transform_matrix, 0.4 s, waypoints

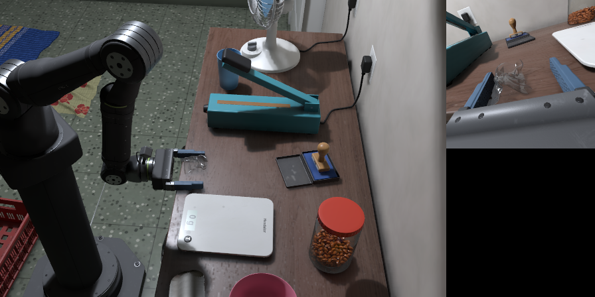R 399 295 831, 65 76 0, 76 -65 0, 100. Camera 1104 -221 1759, -55 46 -70, 64 77 0
matrix: 0.000 0.758 0.652 0.399 -0.003 -0.652 0.758 0.295 1.000 -0.002 0.002 0.831; gripper: 0.100

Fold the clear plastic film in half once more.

matrix: 0.000 0.750 0.661 0.405 -0.003 -0.661 0.750 0.289 1.000 -0.002 0.002 0.829; gripper: 0.108
